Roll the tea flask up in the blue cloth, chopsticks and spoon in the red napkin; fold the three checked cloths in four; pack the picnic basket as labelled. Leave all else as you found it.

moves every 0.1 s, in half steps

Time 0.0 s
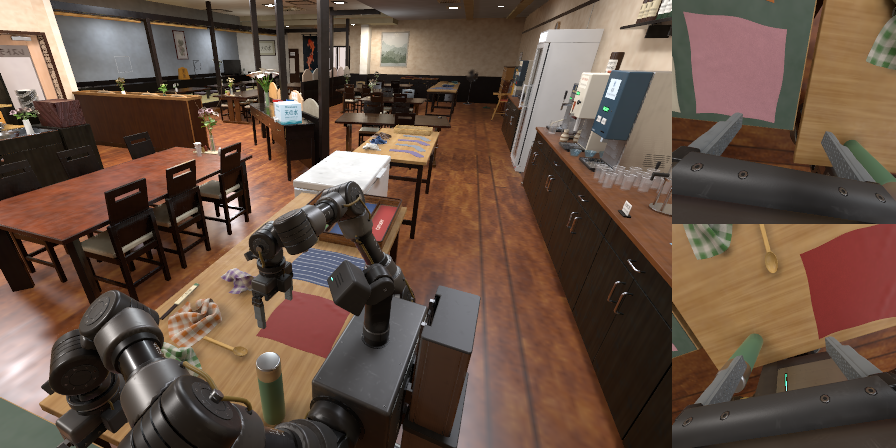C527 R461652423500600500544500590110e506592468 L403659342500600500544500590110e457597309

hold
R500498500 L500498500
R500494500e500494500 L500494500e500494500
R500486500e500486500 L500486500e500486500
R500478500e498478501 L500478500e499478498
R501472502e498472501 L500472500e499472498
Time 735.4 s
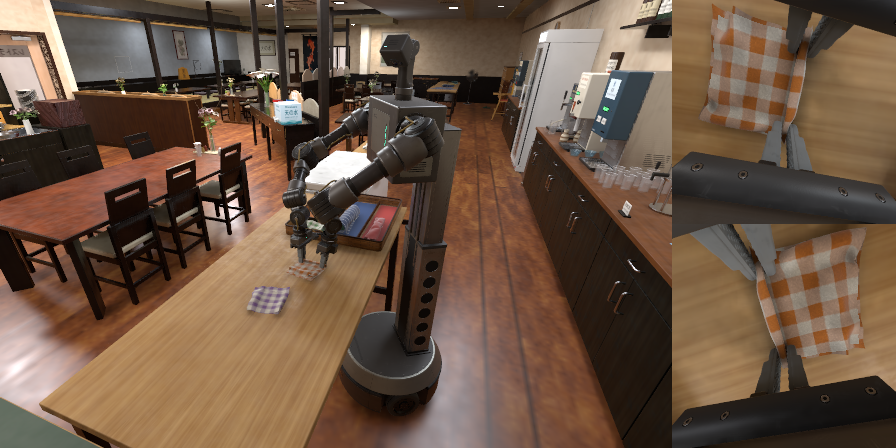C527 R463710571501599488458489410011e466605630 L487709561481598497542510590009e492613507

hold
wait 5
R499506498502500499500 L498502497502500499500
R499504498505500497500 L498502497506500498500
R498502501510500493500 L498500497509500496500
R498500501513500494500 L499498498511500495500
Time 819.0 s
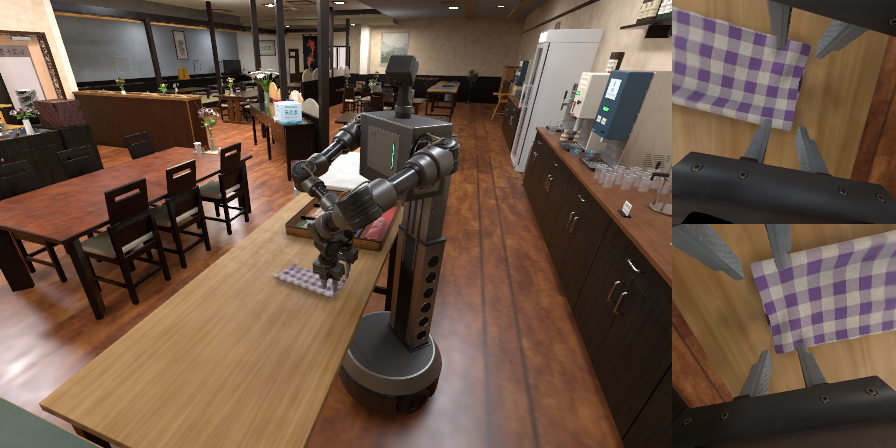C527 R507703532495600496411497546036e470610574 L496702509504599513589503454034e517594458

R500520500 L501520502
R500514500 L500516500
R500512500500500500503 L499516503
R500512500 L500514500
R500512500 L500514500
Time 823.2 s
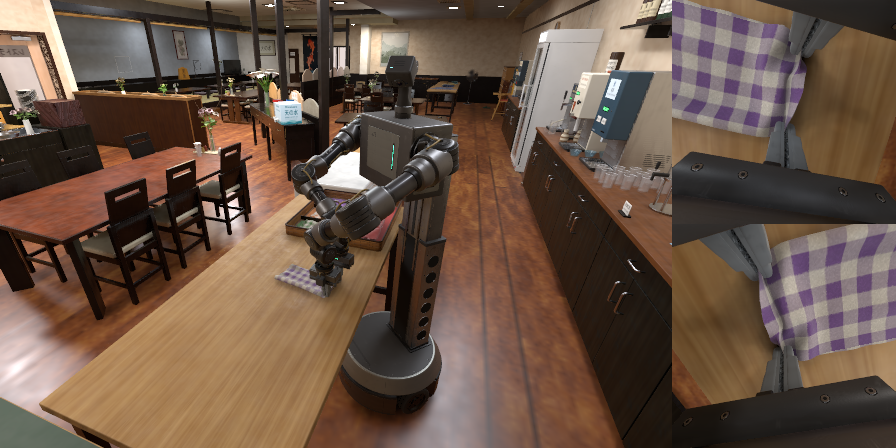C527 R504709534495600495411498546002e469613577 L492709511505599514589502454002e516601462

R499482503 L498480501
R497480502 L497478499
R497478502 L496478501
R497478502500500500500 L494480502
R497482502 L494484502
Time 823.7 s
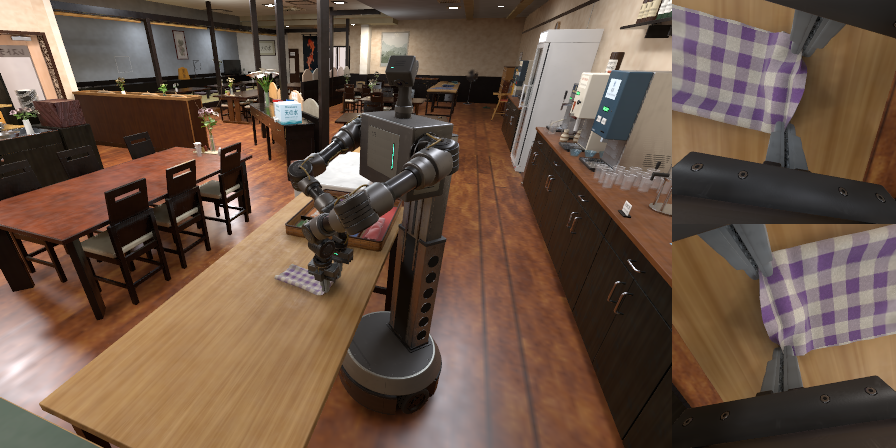C527 R503703534497600494411500546002e466610578 L491703511506599513589500454002e515597462

R498488501 L497488502
R498494501 L498494501
hold
hold
hold
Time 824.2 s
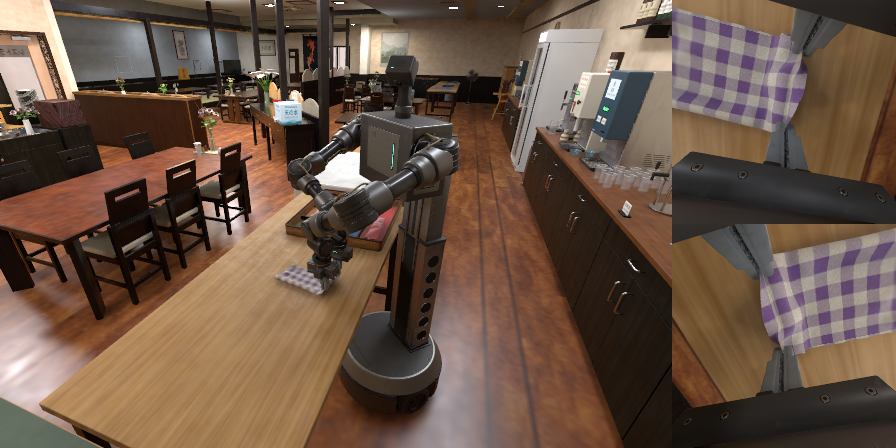C527 R502702534497600494411500546002e465609578 L491701511506599513589500454002e515596462

R497494502 L497492502
R493488504 L492486503
R488480508 L489478505
R485476510500502500500 L486474507
R482474512e482474510 L482472510
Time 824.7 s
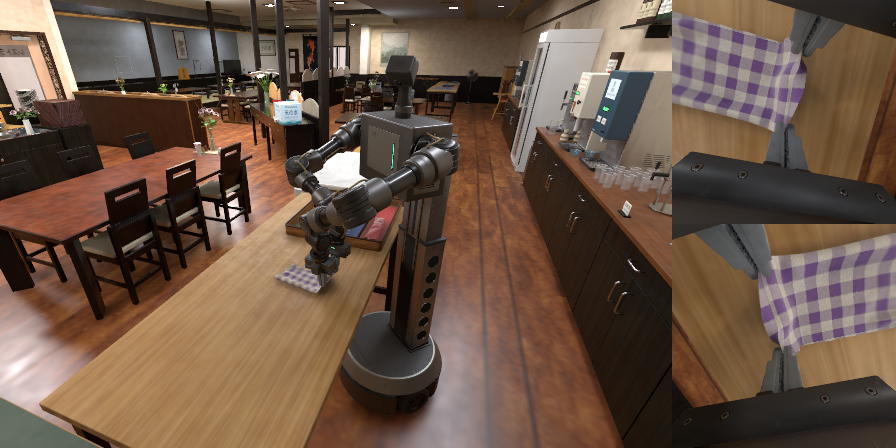C527 R500697536497600494411500546002e463606580 L488697513506599513589500454002e513594462

R482476512 L481474511500502500500
R481478511 L479476512
R479480512 L478478510
R479478512 L476478511
R479480512 L476480511
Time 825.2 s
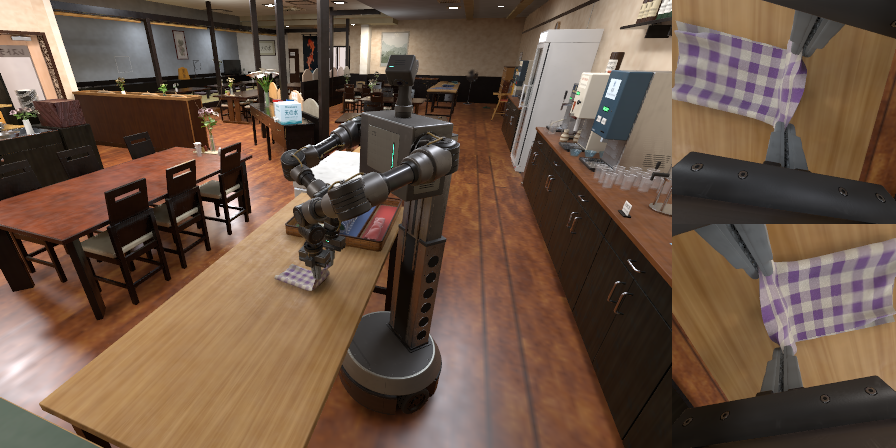C527 R495692539497600494411500546002e458601583 L483691516506599513588501453002e510589465

R476482514 L476482511
R474484515 L475484512
R472486516 L471486515
R472488516 L468488517
R471490517500502500500 L468490517
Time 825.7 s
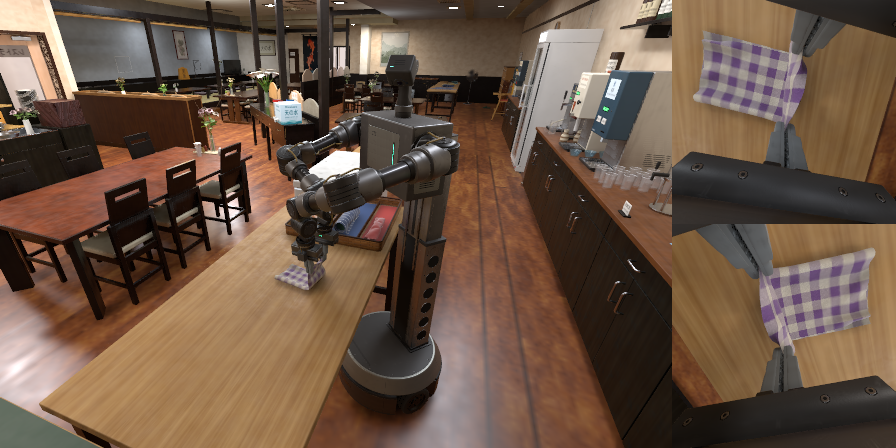C527 R487688542496600494411500546002e453597588 L475687519506599513588500453002e507587470

R471490517 L470490516500502500500
R470492516 L470492516
R471496515 L470494516
R470500516 L470498516
R468500517 L470502516
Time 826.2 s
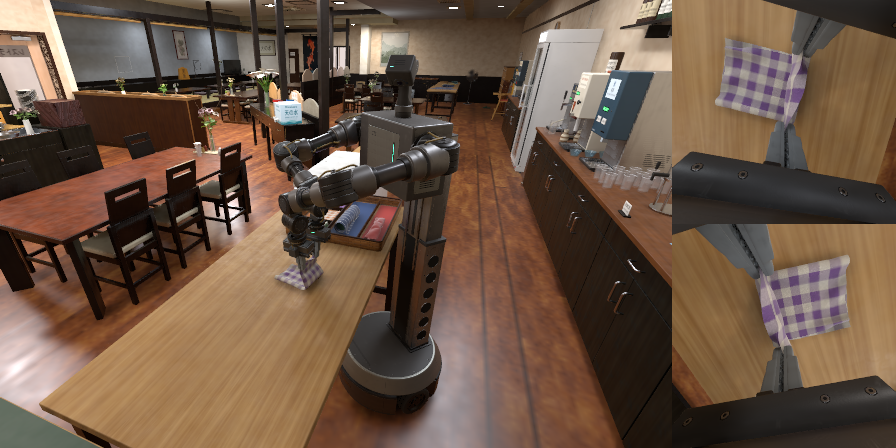C527 R479687546496600494412500547002e449595595 L468686523507599513588500453002e503586478

R468502517 L470504516
R470504516 L469504514
R469508519 L468506517
R467512520 L465510519
R466518521502502499500e489500527 L465516519
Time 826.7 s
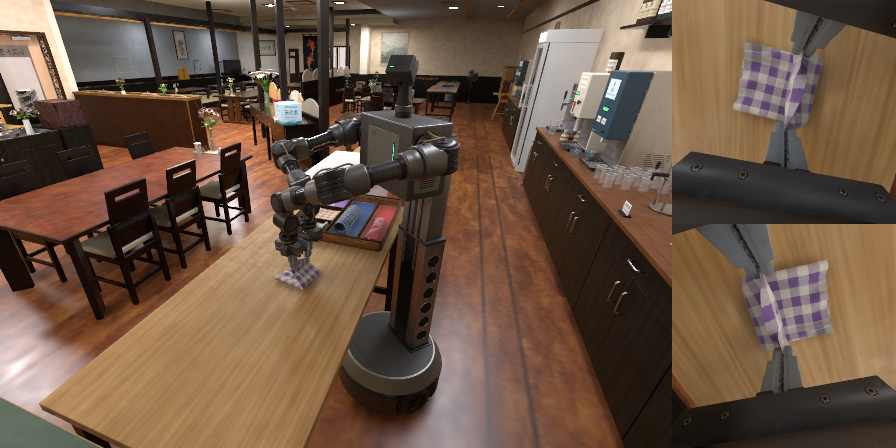C527 R471689550496600494412500547002e446595602 L459688528507599513588500453002e499588487

R466522521 L464520518498502501500
R465524519 L465524516
R470524516 L467524515
R472526516 L473526514
R477530513 L476528511
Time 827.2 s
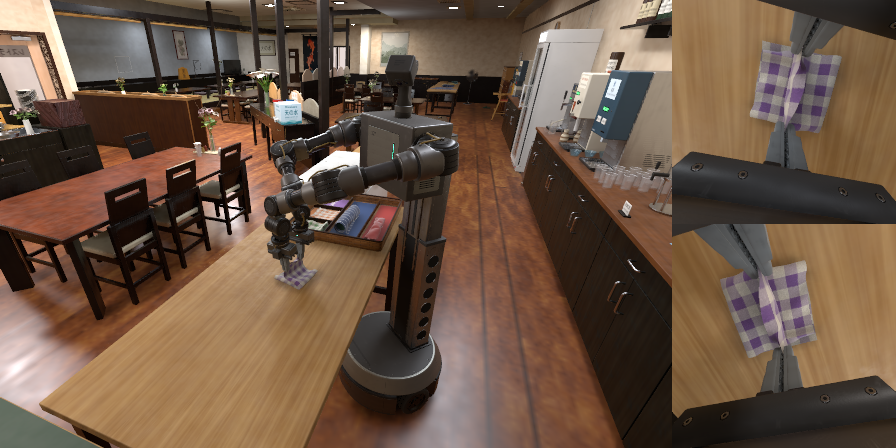C527 R463695555497600494412500548002e444597608 L451694532507599513588500452002e496593501

R481532511 L480530509
R484532508500502500500 L485534506
R488534508 L489534505
R492536506 L492534506
R495530503 L493530504500502500500e506528542
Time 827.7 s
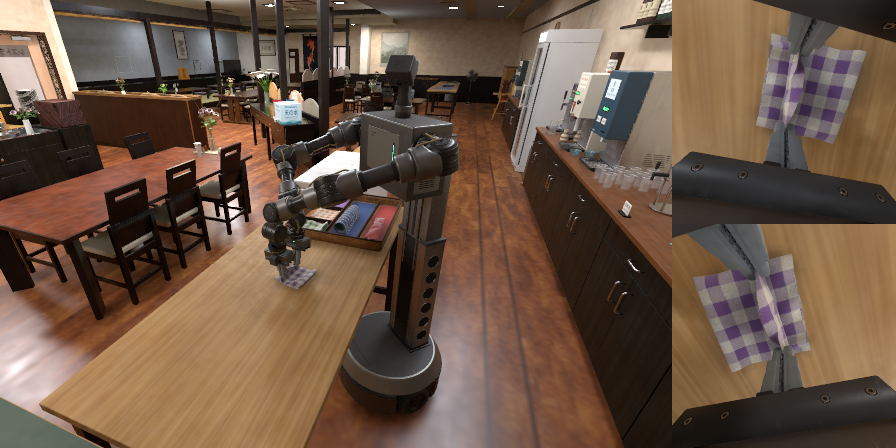C527 R459704557497600494413500549002e445603611 L447703533507599513588500452002e497602513

R498522501 L495522503
R500512500 L496512501
hold
hold
hold
hold
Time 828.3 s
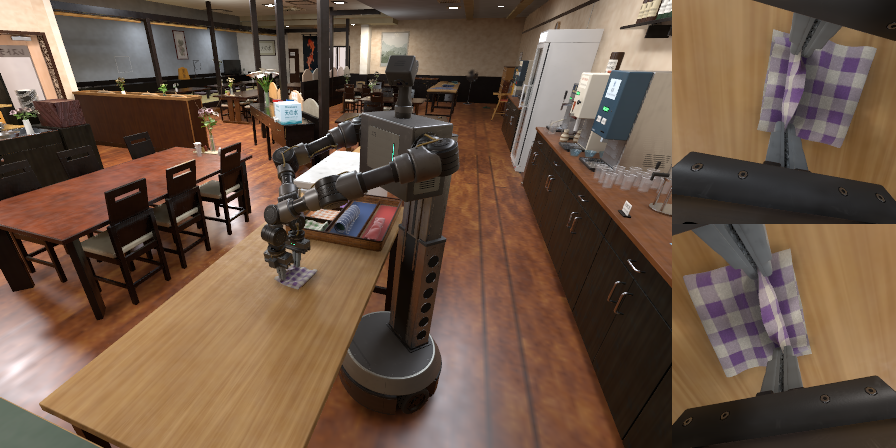C527 R459706557497600494413500549002e446605611 L447705534507599513587500451002e497605518

R499500503501500502515 L500500500499500503514
R497500502502500506510 L498502501502500506510
R494500502504500509500 L497502502506500508500
R492500503507500510506 L492502503507498510500
R491502504508500512500 L492504503508498512506
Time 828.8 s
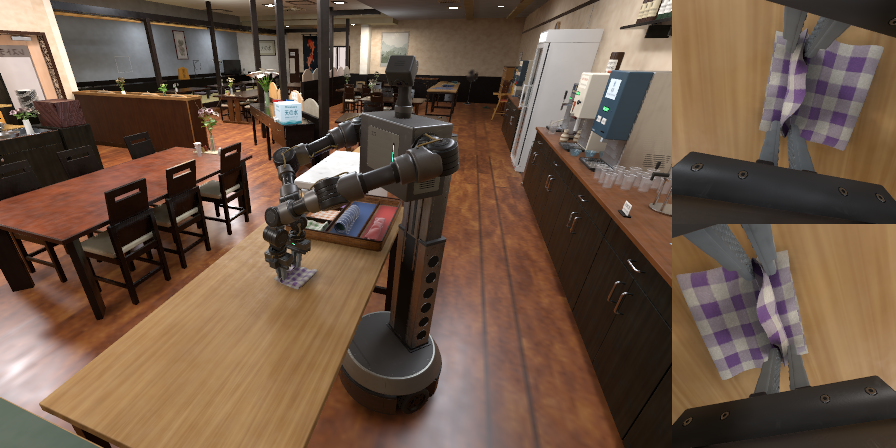C527 R458706557491600497413494548012e447605609 L446706534502599515587506452012e497604511

R489502505506498513508 L492504506506500513508
R487502506505498511500e505494479 L488502508505500511500
R484502508507500510500 L483500511507500510500
R479502512506500508500 L480502513506500508500
R476502514506500508505 L477500516506500508504
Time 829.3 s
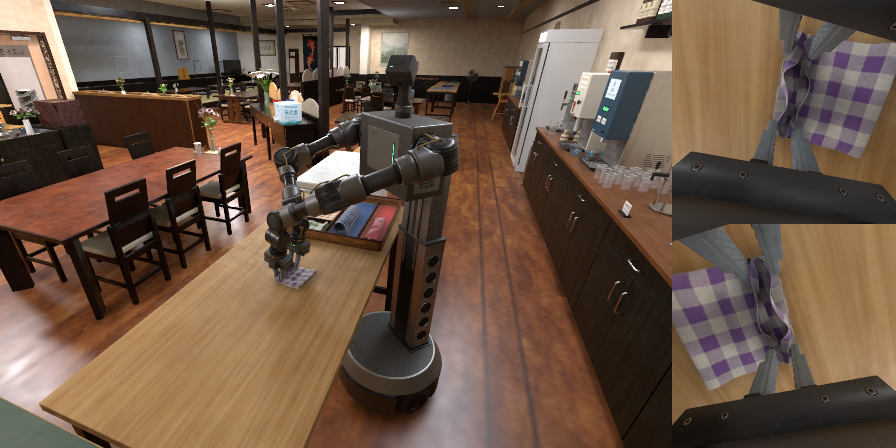C527 R454707559482598502413483547020e448604604 L442706536492598520586517452020e498605506

R476496514503500508500 L477496516504500507500
R483488511 L481490511503500505503
R491480508501500502500 L489484505
R499476506501500502505 L496476501498500501503
R507474503499500498500 L503474493499500498500
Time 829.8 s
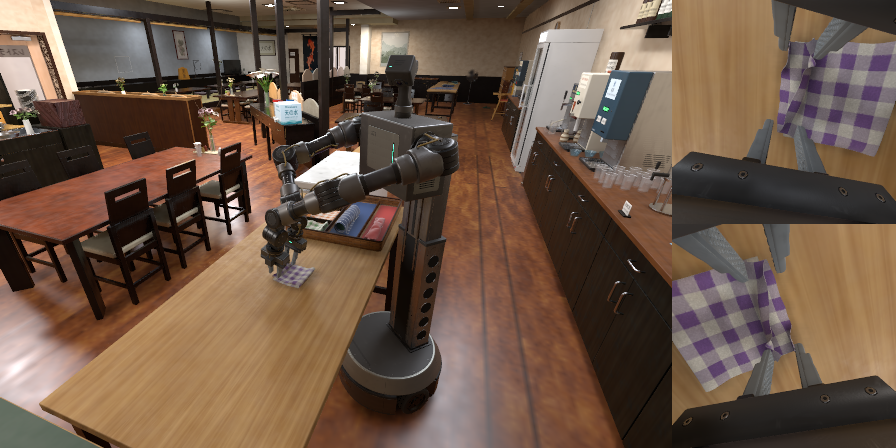C527 R450703562478598504414479547030e446602606 L438703538489597522586521453030e498603507

R514474500498500497503 L507472486498500497503
R525476498497500492500 L514472478496500493500
R534478496496500491500 L518474473494500492500
R529480497496500491500 L518480476496500491500
R522484497 L515486483497500492500
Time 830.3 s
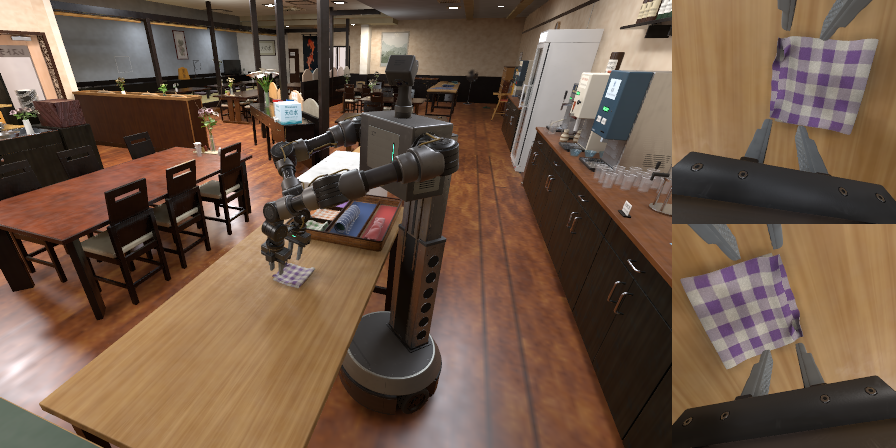C527 R456697561484599501413486547033e445599608 L441697533494598519587515452033e497597502

R512492499498500497500 L510492490
hold
R500500500
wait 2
L500500500
hold
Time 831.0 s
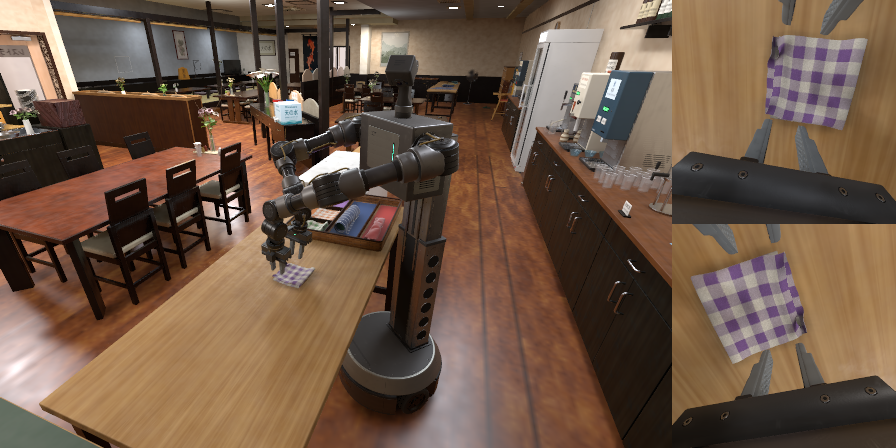C527 R458696561486599500413487547033e444598609 L443696532496598518587513452033e497596501

R502500499
hold
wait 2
R524498486498498497500e504498485 L530502491498496497500
R547498470496494493500e508502476 L560502481494492495500
R563498462493490493500e511508470 L576500473493492493500
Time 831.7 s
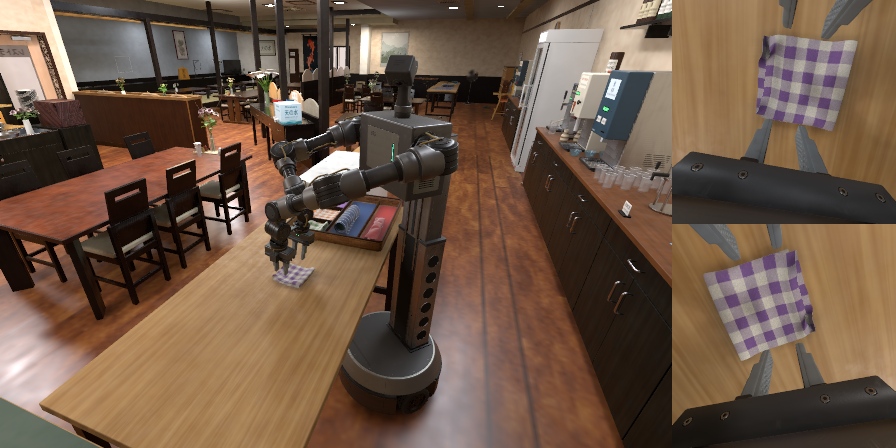C527 R462696558488599498412490546033e445598606 L448696531497599516588510454033e498596495

R563500462493492493500 L570502472494492492500
R547512470 L554514480
R530524480498498497500 L539526493498498497500
R520534484 L530532499
R516534484 L528530498
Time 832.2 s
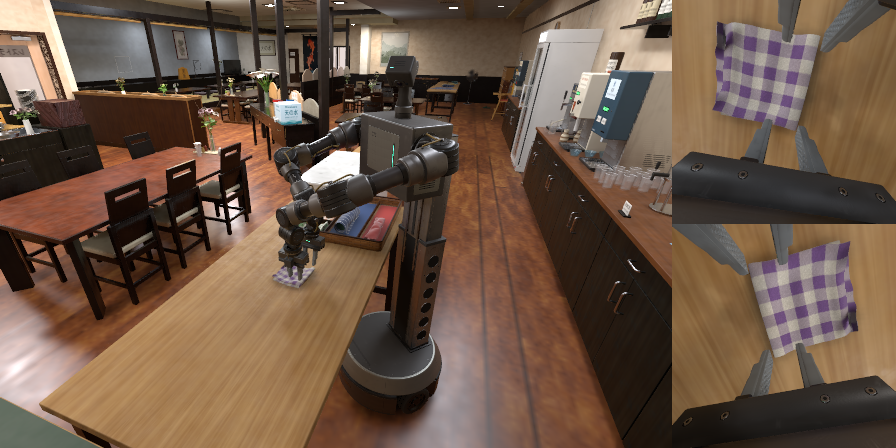C527 R473700551492600494410495542033e449604600 L462700527501599513590505457033e502598485

R512526489 L518524498
R504518495500500500500 L506518498
R500514500 L500514500
R499514503 L500516500
R499514503 L500516500
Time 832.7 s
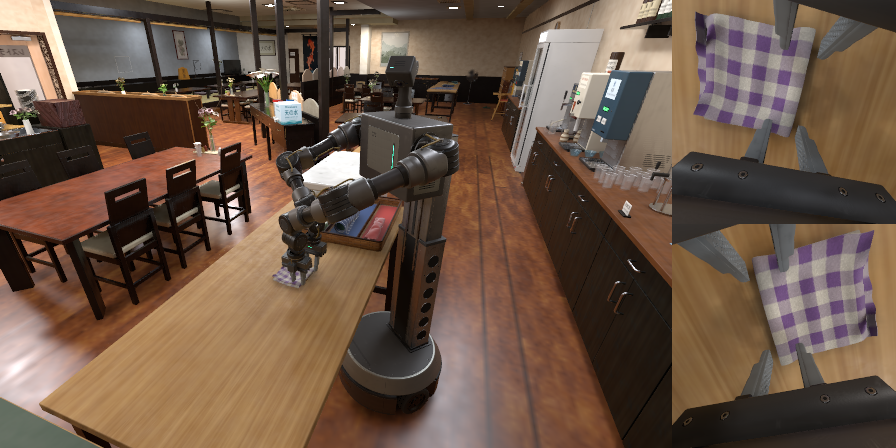C527 R475706550492600494410495542033e451608599 L464705526501599513590505457033e503602485

R498514501 L500514500
R500514500 L498512501
R502514499 L500514500
R502514499 L501516502
R498512501500500500497 L500514500500500500497
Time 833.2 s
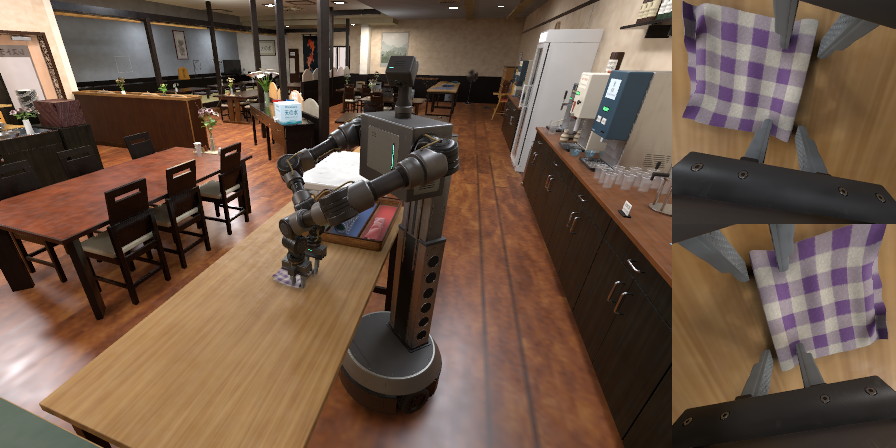C527 R475709550492600494410495542033e452610599 L464709526501599513590505457033e503604487

R498508501500500500507 L498508501
R497506502500500500490 L497506502501500502493
R497506502500500500496 L493506504
R495506503500500500492 L492506503501500502496
R497506502500500500500
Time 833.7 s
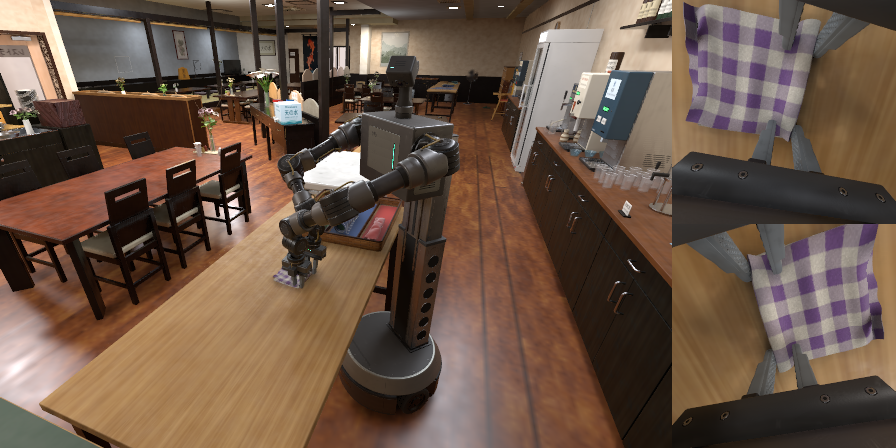C527 R474709550491599495410494542024e452610599 L464710526500599513590505457023e503605488

R497506502500500500494 L494508502501500502496
R495506503501500502500 L492508503502500503500
R495508503501500502494 L492508503502500503493
R492508503
R491508504501500502495 L492508503502500503495
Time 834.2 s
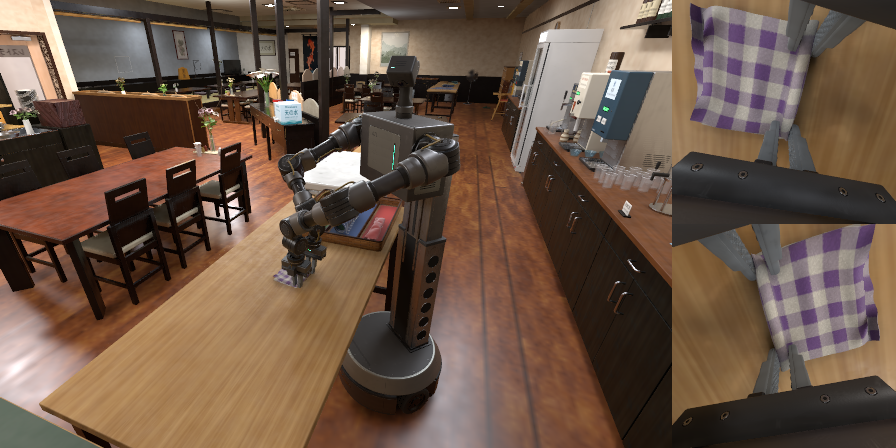C527 R474709551489599495410492542014e452610599 L463710527499599514590507457014e503605487

R491506504 L489508502
R492506506501500502494 L489508502502500503495
R492508506502500503500 L488508503502500503500
R492508506 L491508501502500503500
R493508504
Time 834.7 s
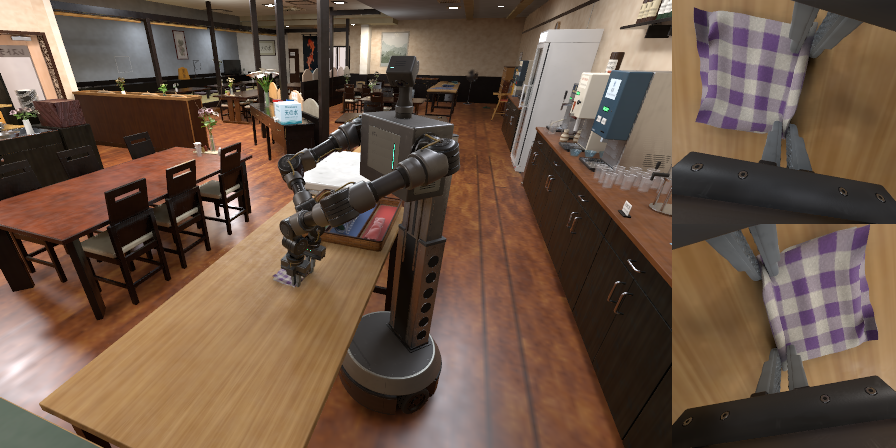C527 R472709551487599496410490542010e453610598 L461709528496599516590510457008e503605487

L496508498501500502497
hold
hold
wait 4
L494508499499500498500
R498506504499500496500 L494506499498500497500
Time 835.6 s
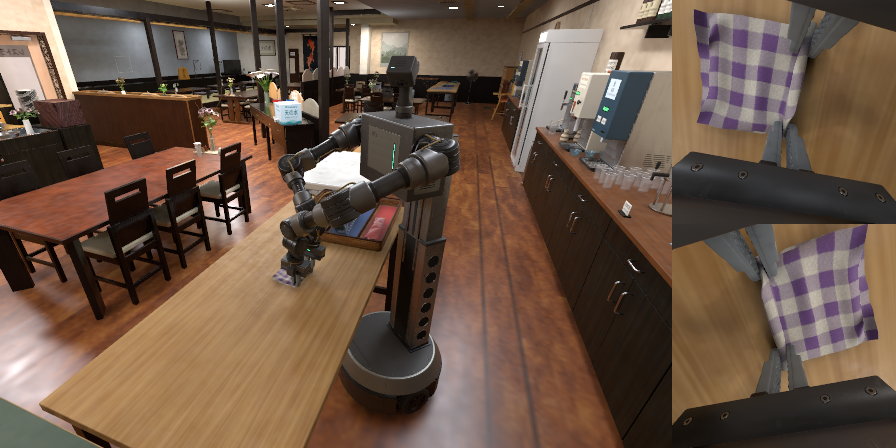C527 R472709551487599496410489542010e453610598 L461709528496599516590511457008e503605486

R498504504497500492500 L496504498496500493500
R498502504496500491500e491494516 L499502498494500492500
R499500503496500491500 L499500498494498492500
R499500503496500491500 L499498498494498492500
R501496502497500492500 L501496497497500492500
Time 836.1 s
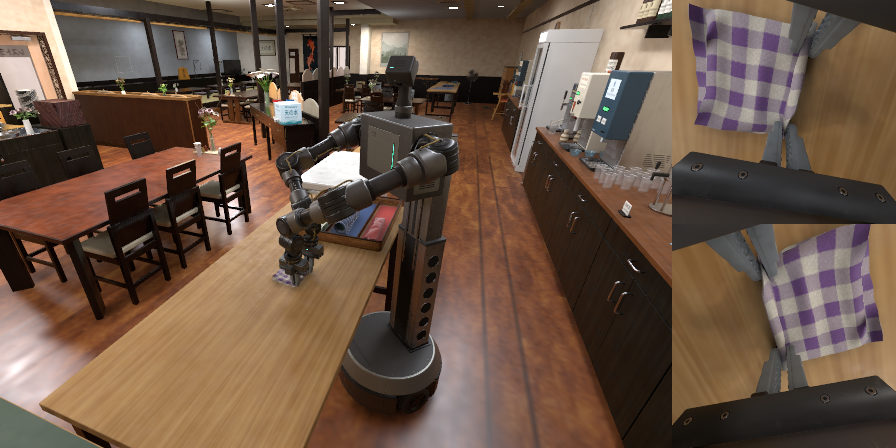C527 R472709551494600493409497542010e450609602 L461709528502599513591503458007e501604492

R501494502498500494500 L499494496497500495500
R498490501 L498490497498500497500
R498488501 L498490497
R498488501 L499490498
R498490501 L499492498
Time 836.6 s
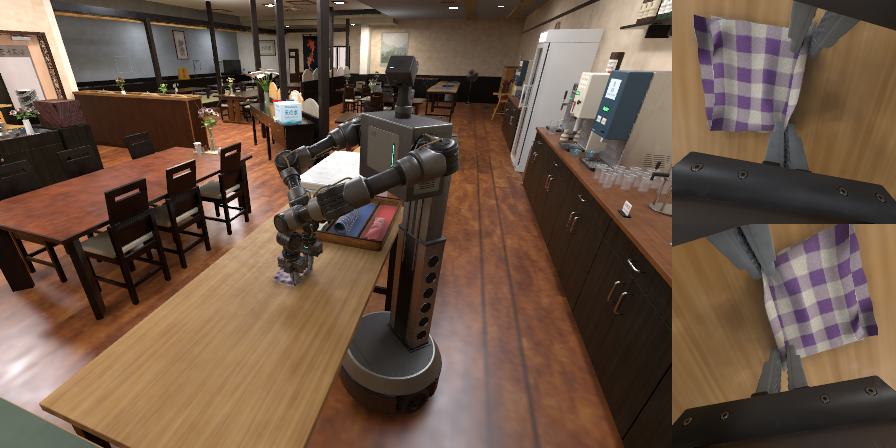C527 R472707552496600492409500542010e449607604 L461707528505599512590500457003e500603493

R498490501 L497490499
R498492501 L499492498
hold
hold
hold
R499498503 L497496499
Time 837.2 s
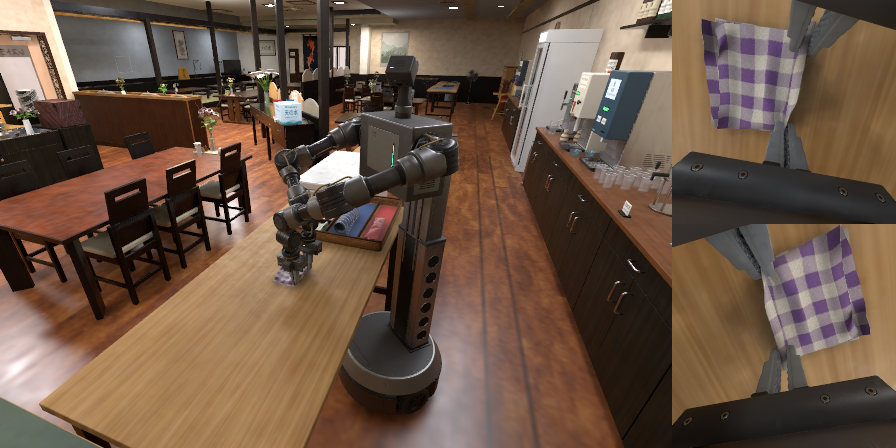C527 R471705552496600492409500542010e449606604 L460705528505599512591500458003e500602493

R499494503 L498494501
R499492503 L498492501
R501492502500500500508 L499492498
R501496502503500505500 L499494498
R503500501504500509514
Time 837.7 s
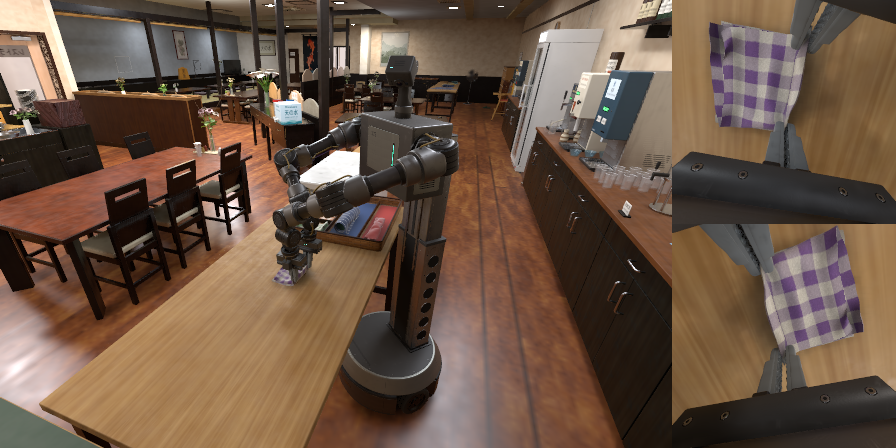C527 R471704552494600494409497542014e448605604 L460703528505599511591500458003e500601492

R502502499505500511508 L501500502
R502504499505500511500
R502504499506500513500
R502504499506500513500
R500502500508500516507
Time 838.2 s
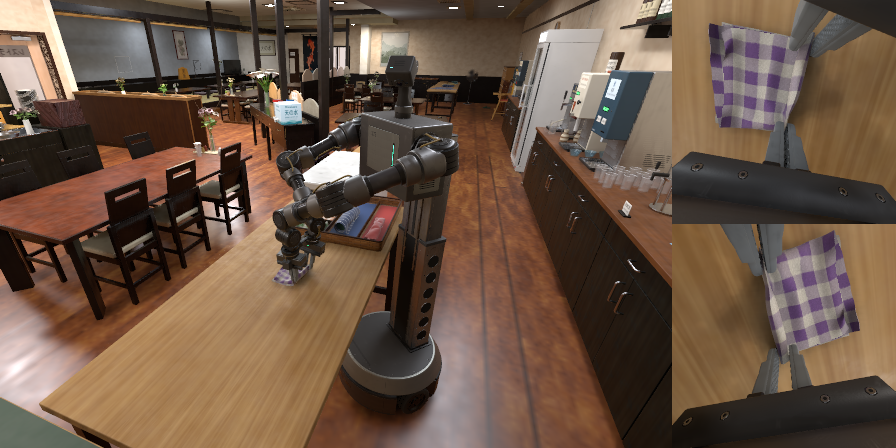C527 R471705552484599498410486542016e452606597 L460703528505599511591500458003e500601493

R498504501509500520506
R498504501510500522500
R500502500510500522500e537502444
R500500500513500523500e539494437
R498500501511500524497e544490434
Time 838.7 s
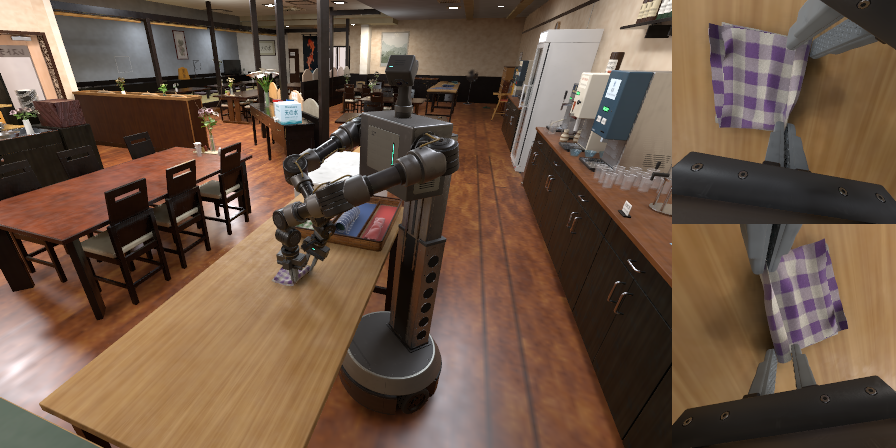C527 R471705552465593507415465539019e460606584 L460704528505599511591500457003e500601493

R498502501510500522500e544500441
R498502501510500522500e546508450
R501502502512500521500e551514454
R501500502512500521497e558506446
R500500500510500522509e561498444
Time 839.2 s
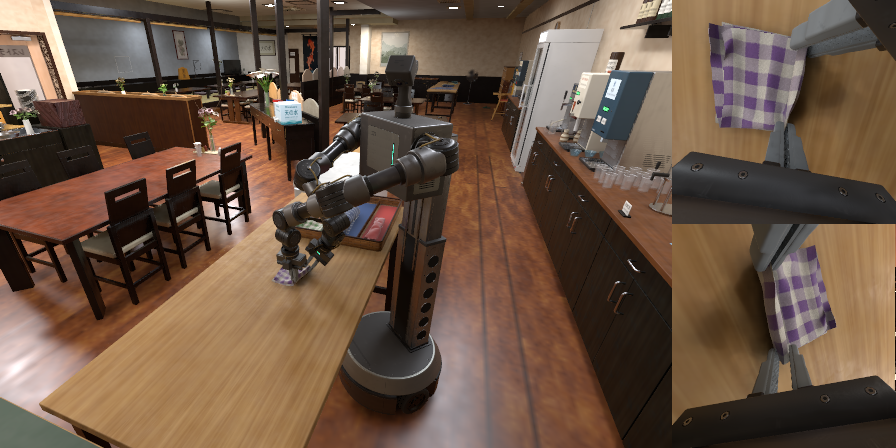C527 R471706552448584515424446535016e472607571 L460704528505599511591500457003e500601493

R499500498508500519497e552496455
R497500499e529498475
R497500502502500503491
hold
R497502502501500502497
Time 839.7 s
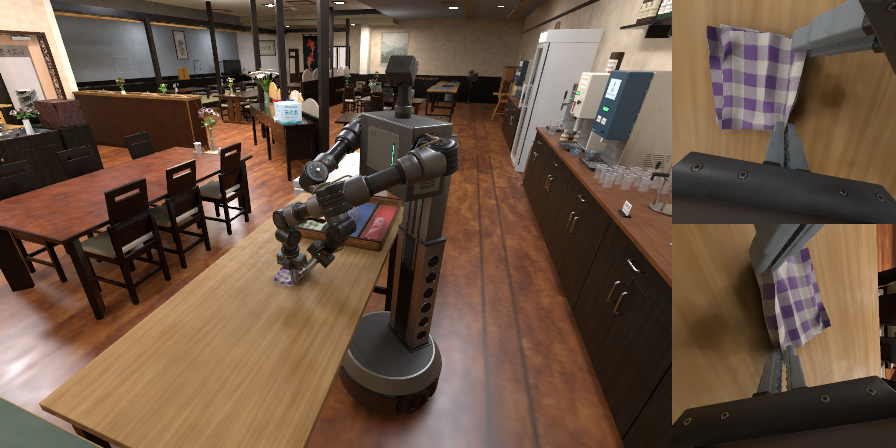C527 R470706552442579518428440534004e479607565 L460704528505599511591500457003e500601493

hold
hold
R498500501
hold
R497502502500500500490
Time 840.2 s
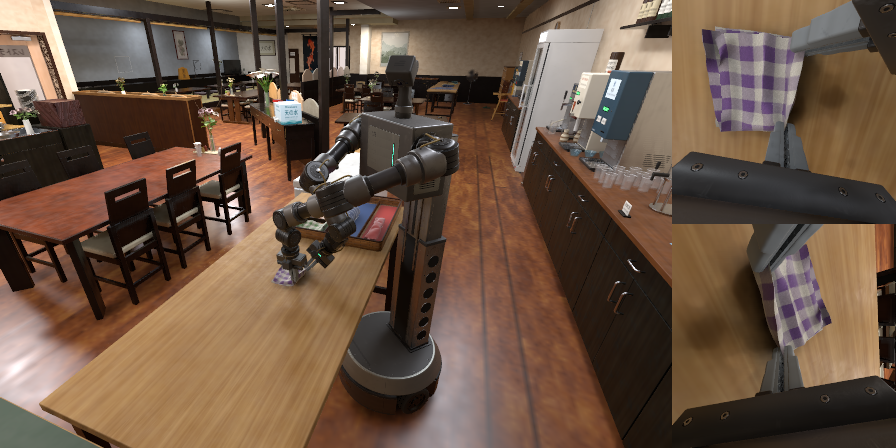C527 R470706553441579518428439533003e479607565 L460704528505599511591500458003e500601493

hold
hold
hold
hold
R500498500497500495500 L500496500
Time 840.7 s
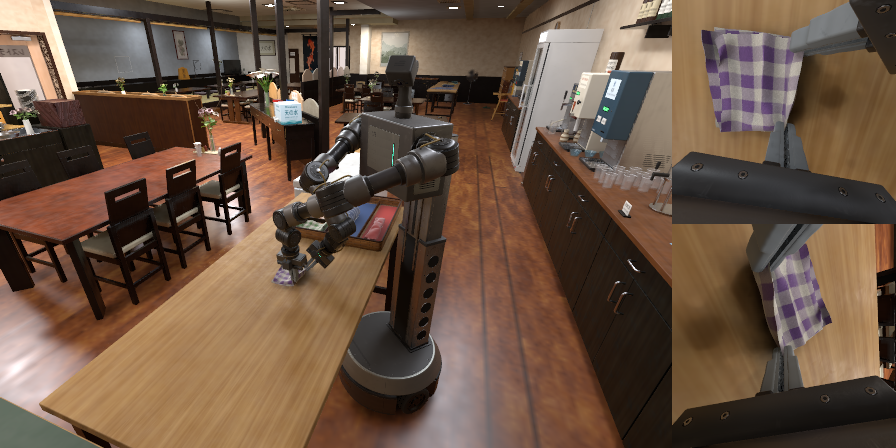C527 R470706553441579518428439533003e479607565 L460703528505599511591500457003e500601493

R500494500493500490500 L498492501501500502500
R498490501490500482500 L498488501
R497486502489500476500 L499488503501500504500
R497484502486500473500 L498486504
R498484501486500473500 L497484502502500503500
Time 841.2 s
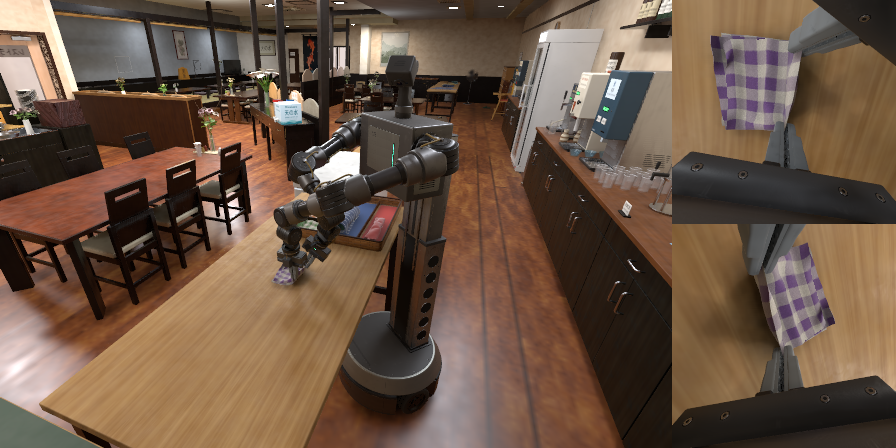C527 R469703553457590510419456538003e467600572 L460700529503599512590503457003e500599490

R500484500486498473500e436478565 L496484501502500503500
R498482501486498473500e436488577 L497484499502500503500e501484487
R498482501485500474500e443490580 L498484501502500503500
R497482502485500474500 L497484502502500503500
R497482502488500479500 L497484502502500503500
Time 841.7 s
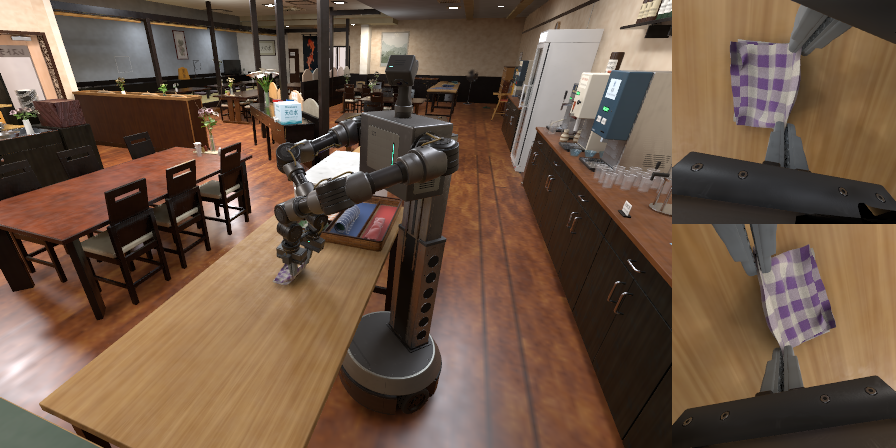C527 R469699553476597500411479541003e452596590 L459697529500599514590506458003e500596487

R497478502490500482500 L495482503
R496478501494500487500 L493478504501500502500
R492476503494500492500 L491476504501500502500
R489476505497500495500 L491476504
R489474505497500495500 L492476506501500502500
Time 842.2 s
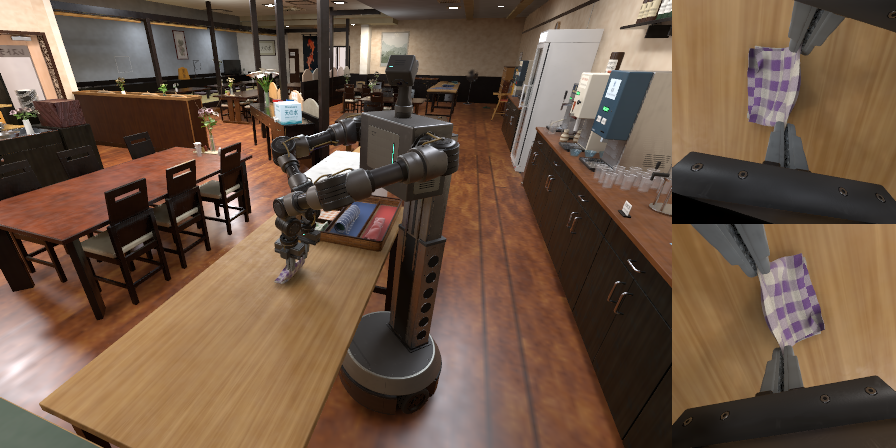C527 R467693554487599493410491542003e446591600 L457691530498599515590508458003e500592486

R489474505497500495500 L492476506
R490474507497500495500 L491476504501500502500
R492474506497500495500 L489476505501500502500
R491476504497500495500 L492476506499500503500
R491480504 L493480504
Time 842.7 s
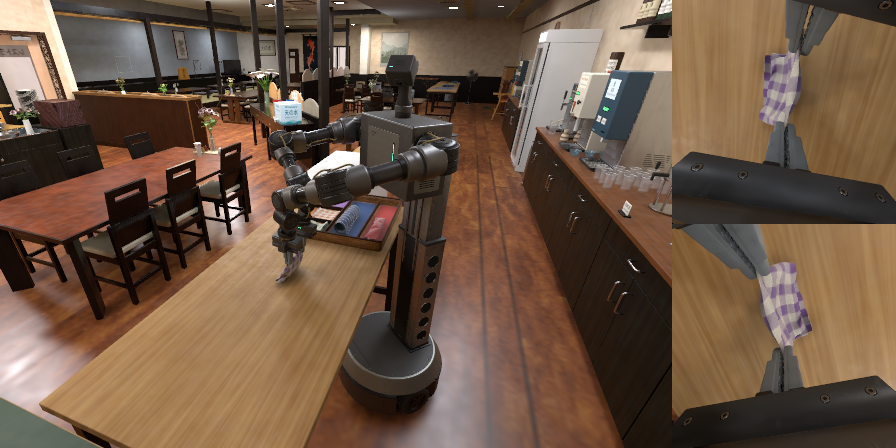C527 R464686555491599491409496542003e443587606 L454685531496599515590510458003e499588486

R495486503498500497500 L495486503501500502500
R498492501 L497492502
hold
hold
hold
R494496499500494500500 L501494497500494500500
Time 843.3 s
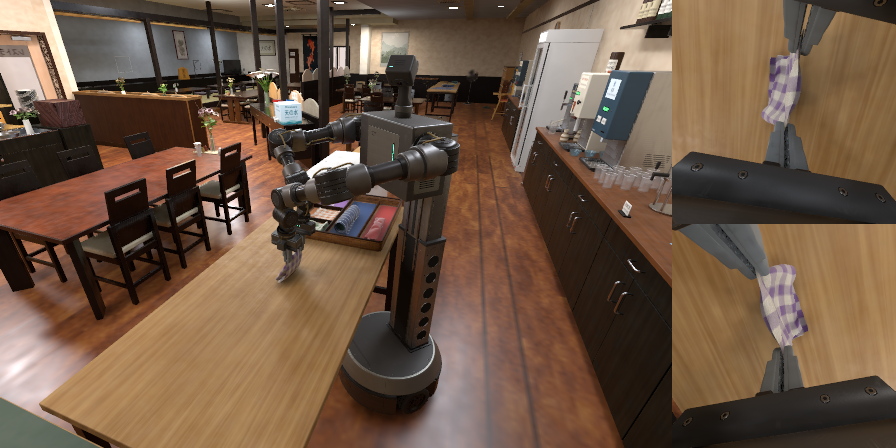C527 R463685555492599490409497542003e442585608 L454683531496599516590511458003e499587486

R488490496501486502500 L499488496500488500500
R479480495499480503500e497470499 L497480492500480500500
R474474494501474504500e497468502 L493476490500474500500
R472472495501470504500e498470504 L494472487500470500500
R471470493501470504500 L495472489499470503500
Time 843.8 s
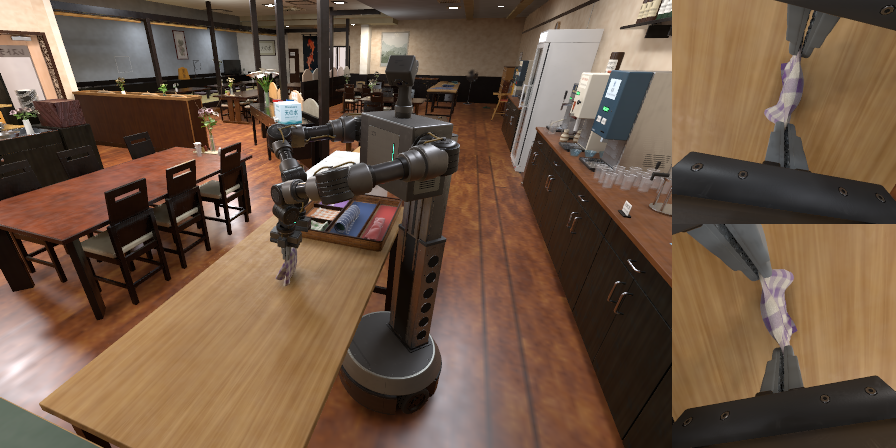C527 R459680554491599489404495527003e441579609 L453679529493599515596511473003e500585482

R471472493501470504500 L496474493501470502500
R470468491501470504500 L494472492500470500500e502482492
R471470493501470504500 L494472492500470500500
R471470493501470504500 L496472491500470500500
R471470493501472504500 L496474491500470500500
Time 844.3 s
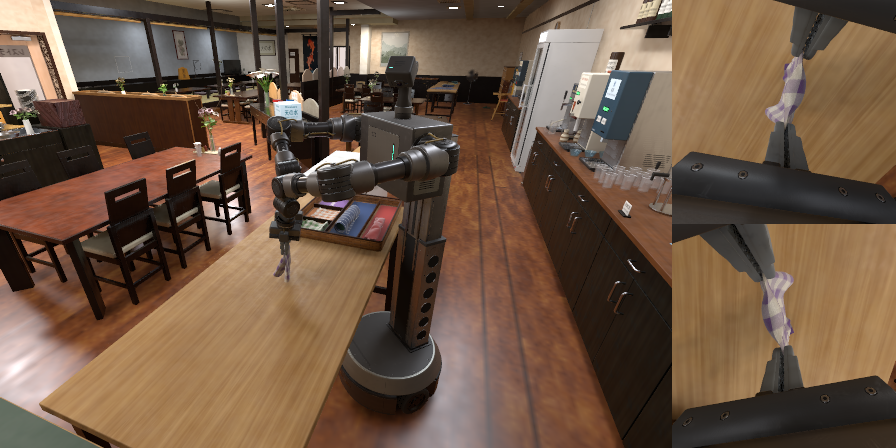C527 R451672552491599487400490498003e441572611 L451671527488599512599512502003e501582479

R471470493501470504500 L494474492500470500500
R470472491501468504500 L494476492498470501500
R468474488501468504500 L493474493499468503500
R465476485501466502500 L492476496498466501500
R466478482500466500500 L491476497500464500500
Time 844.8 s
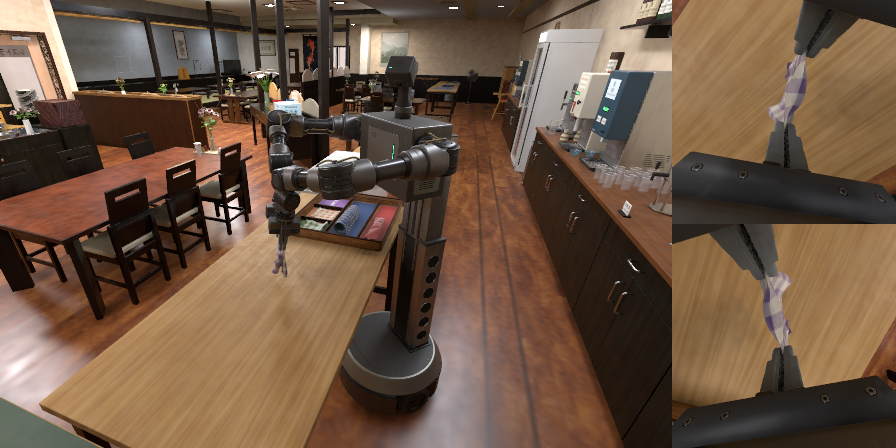C527 R442665549492599485406487470003e441566612 L450665525484598508595513530003e501580478

R465480480498466501500e504478495 L491478497500466500500
R462478480498464501500 L492478496500464500500
R462478480498464501500 L493478497498464501500e496476512
R464478479499464503500 L493478497498464501500e493464514
R464478479499464503500 L493478497498466501500e493462514
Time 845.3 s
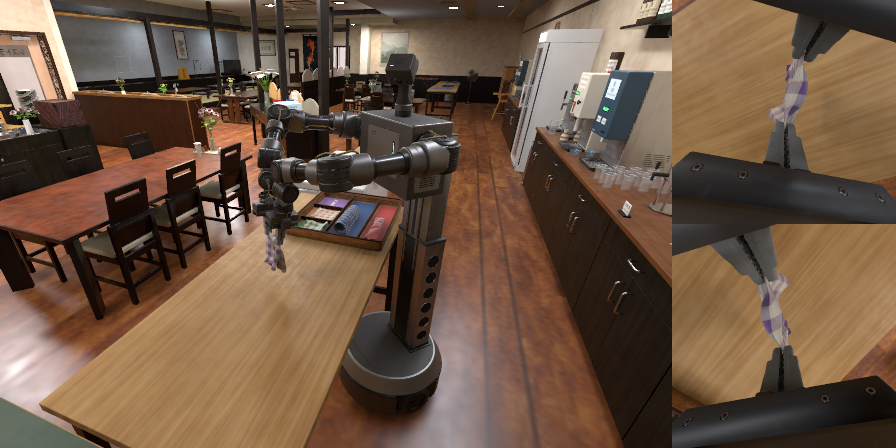C527 R433659544496598482420486442003e442560610 L447659524482598502580514558003e500574481

R466480482500466500500 L493482497500466500500e494468516
R467478484498472501500 L492478498501472502500
R479490490498480501500 L497490499500480500500
R489494495500488500500 L499494498500488500500
L498496501
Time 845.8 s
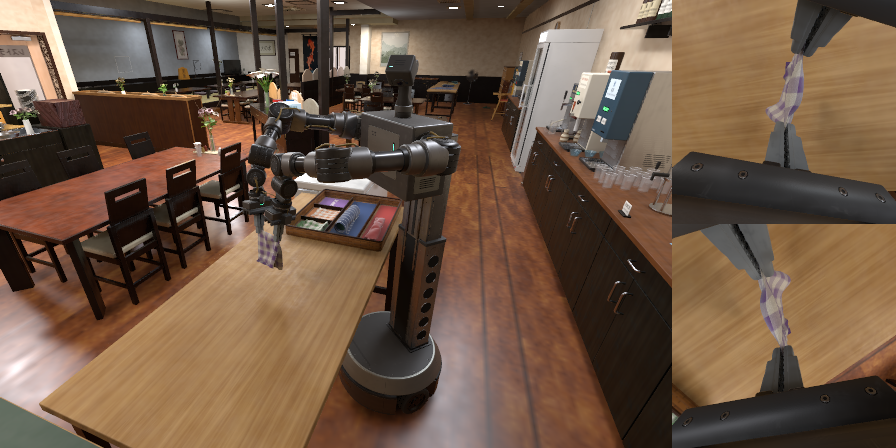C527 R426656540500598481435486426003e443559606 L446655523482598498566514574003e499570484

hold
hold
hold
hold
hold
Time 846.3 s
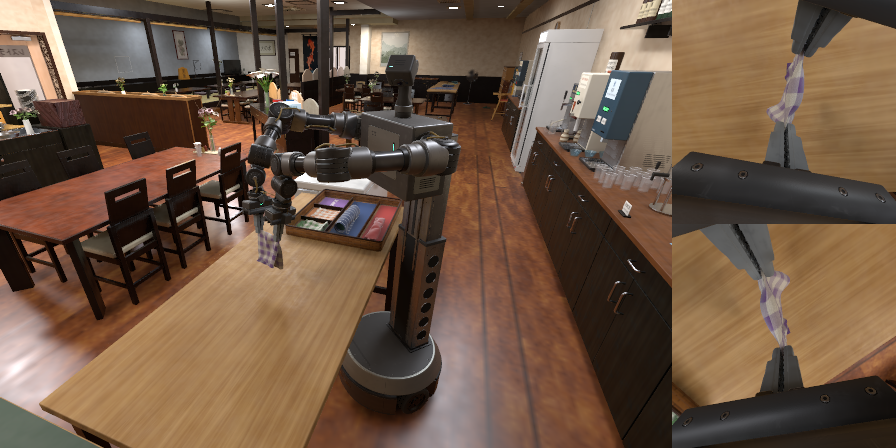C527 R426656540500598482435486425003e443558606 L446655524482598498565514575003e499570484

hold
hold
hold
hold
hold
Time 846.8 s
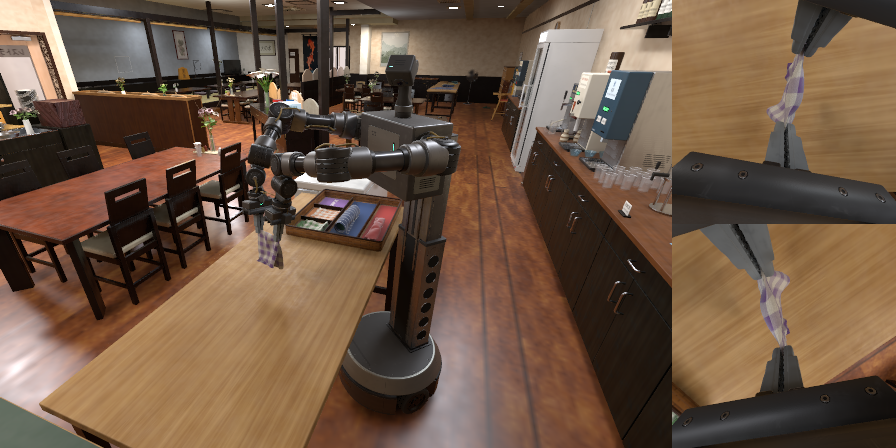C527 R426656540500598482435486425003e443558606 L446655524482598498565514574003e499570484

hold
hold
hold
hold
B498500500
B491500500
